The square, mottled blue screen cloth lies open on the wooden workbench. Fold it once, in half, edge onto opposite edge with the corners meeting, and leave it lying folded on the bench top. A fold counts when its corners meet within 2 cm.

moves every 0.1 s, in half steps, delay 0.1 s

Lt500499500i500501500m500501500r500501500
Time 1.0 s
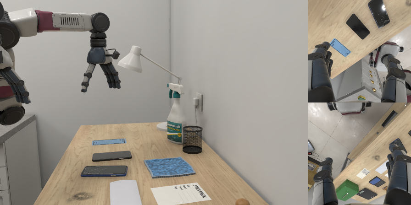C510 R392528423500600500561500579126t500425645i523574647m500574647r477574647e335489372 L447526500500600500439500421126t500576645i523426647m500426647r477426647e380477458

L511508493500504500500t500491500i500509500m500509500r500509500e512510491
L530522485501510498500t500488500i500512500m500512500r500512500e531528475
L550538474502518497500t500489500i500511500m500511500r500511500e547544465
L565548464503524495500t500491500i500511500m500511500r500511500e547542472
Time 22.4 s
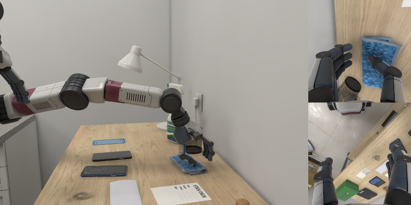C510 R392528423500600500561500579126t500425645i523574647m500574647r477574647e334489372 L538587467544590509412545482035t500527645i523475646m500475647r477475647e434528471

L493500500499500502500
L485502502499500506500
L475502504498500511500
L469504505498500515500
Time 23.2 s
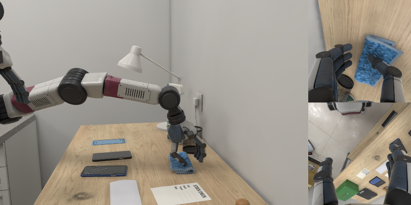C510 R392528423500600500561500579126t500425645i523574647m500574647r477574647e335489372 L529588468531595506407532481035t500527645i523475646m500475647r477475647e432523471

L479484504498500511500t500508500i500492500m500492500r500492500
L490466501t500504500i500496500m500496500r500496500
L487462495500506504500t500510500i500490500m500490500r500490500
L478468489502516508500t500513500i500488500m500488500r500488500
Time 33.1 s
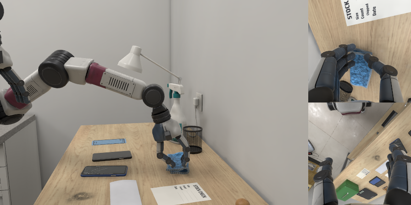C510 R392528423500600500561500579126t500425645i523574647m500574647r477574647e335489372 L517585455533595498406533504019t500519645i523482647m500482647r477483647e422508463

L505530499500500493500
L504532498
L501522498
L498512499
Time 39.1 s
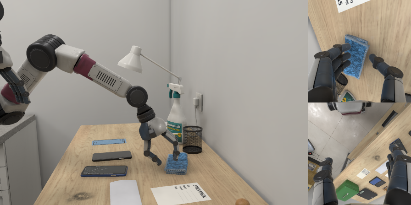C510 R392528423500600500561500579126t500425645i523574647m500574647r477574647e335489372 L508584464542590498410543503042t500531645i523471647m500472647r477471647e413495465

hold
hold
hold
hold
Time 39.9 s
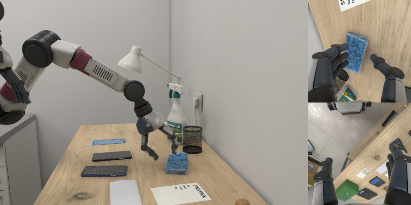C510 R392528423500600500561500579126t500425645i523574647m500574647r477574647e334489372 L506578465542591498409542503050t500535645i523467647m500467647r477467647e410492464

L450432533m500487500r500487500
L453436532
L469460521
L489486507
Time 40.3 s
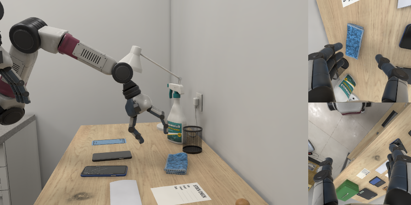C510 R392528423500600500561500579126t500425645i523574647m500574647r477574647e334489372 L496564471543590498410543503077t500548645i523453647m500453647r477453647e399481468

hold
hold
hold
hold
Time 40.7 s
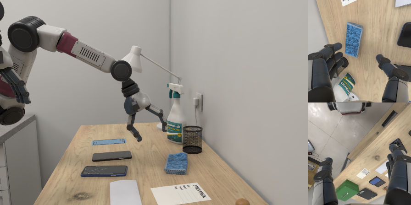C510 R392528423500600500561500579126t500425645i523574647m500574647r477574647e334489372 L495564472542591498409542503078t500549645i523452647m500453647r477453647e398480469

hold
hold
L500500500
hold
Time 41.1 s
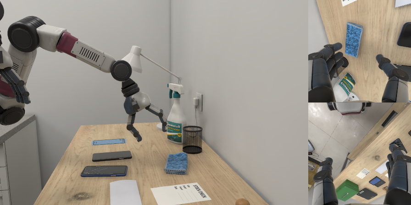C510 R392528423500600500561500579126t500425645i523574647m500574647r477574647e334489372 L495564472542591498409542503078t500549645i523452647m500453647r477453647e398480469

hold
hold
hold
hold
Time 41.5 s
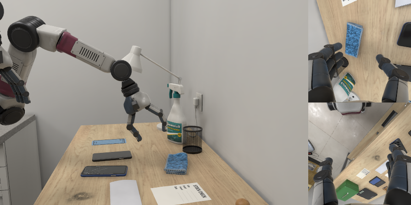C510 R392528423500600500561500579126t500425645i523574647m500574647r477574647e334489372 L495564472542591498409542503078t500549645i523452647m500453647r477453647e398480469

hold
hold
hold
hold
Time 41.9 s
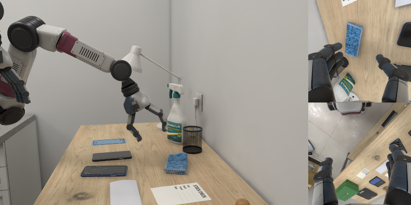C510 R392528423500600500561500579126t500425645i523574647m500574647r477574647e334489372 L495564472542591498409542503078t500549645i523452647m500453647r477453647e398480469

done
